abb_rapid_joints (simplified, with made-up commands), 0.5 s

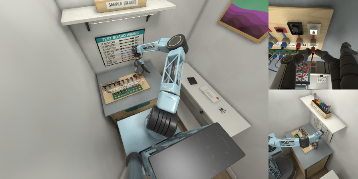R joints 44 71 54 83 129 -87 -69, 669 -171 80, -51 0 -86, 1 -100 -1, 9, tips 0 -18 175, 30 101 174, 0 15 177, -30 104 173. Torso joints 612. Base. Camera 4 177 899, 50 -20 -84, -37 -93 0
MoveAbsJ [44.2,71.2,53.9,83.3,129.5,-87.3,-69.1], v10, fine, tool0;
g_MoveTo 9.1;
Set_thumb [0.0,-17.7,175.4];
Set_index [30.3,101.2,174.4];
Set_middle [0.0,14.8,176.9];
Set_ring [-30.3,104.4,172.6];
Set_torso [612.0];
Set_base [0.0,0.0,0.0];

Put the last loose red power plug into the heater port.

MoveAbsJ [43.9,71.8,53.6,83.1,129.1,-86.9,-69.0], v20, fine, tool0;
g_MoveTo 0.0;
Set_thumb [0.0,-11.7,173.3];
Set_index [30.3,107.1,169.9];
Set_middle [0.0,4.6,172.8];
Set_ring [-30.3,107.3,170.6];
Set_base [0.1,-0.1,0.0];
